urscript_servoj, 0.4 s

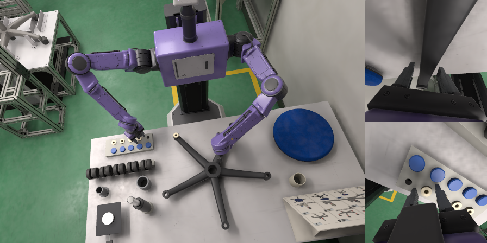R joints 159 57 -18 133 -80 -46 17, 321 -363 36, 0 0 -100, 64 -77 0, 46. L joints 96 17 57 86 -29 -109 -119, 408 125 49, -46 32 -83, -57 -82 0, 58. Torso joints 656. Base. Camera 862 -68 1211, -45 -3 -89, 13 99 -9
servoj([2.7835, 0.9927, -0.3119, 2.3286, -1.3965, -0.8046, 0.3000]) # right
rq_move(131) # right
servoj([1.6834, 0.3037, 0.9926, 1.5084, -0.5059, -1.9109, -2.0772]) # left
rq_move(98) # left
set_torso([0.656])
set_base([0.000, 0.000, 0.0000])

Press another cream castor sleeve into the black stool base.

servoj([2.7822, 0.9933, -0.3164, 2.3298, -1.4066, -0.7978, 0.3026]) # right
servoj([1.6486, 0.3318, 0.9738, 1.5490, -0.5776, -1.8470, -2.0860]) # left
set_base([0.000, 0.000, 0.0002])
